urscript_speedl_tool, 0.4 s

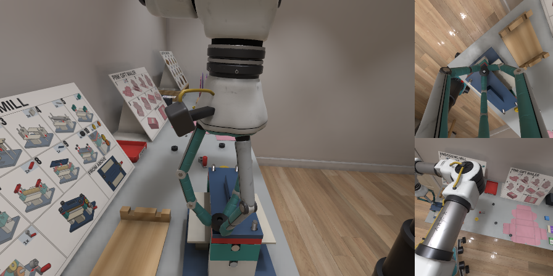R 30 226 238, 0 100 -1, -35 1 94, 18, tips 0 -15 199, 14 8 199, -14 8 199. Base. Camera 364, 2 38 92, 100 -5 0

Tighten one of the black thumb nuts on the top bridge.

speedl(in_tool([0.000, -0.001, 0.000, -0.01, -0.01, 2.06]), a=5)
rq_move(250)
set_thumb([0.000, -0.003, 0.002])
set_index([0.000, 0.000, 0.000])
set_middle([0.001, 0.004, -0.003])
set_base([0.000, 0.000, 0.000])
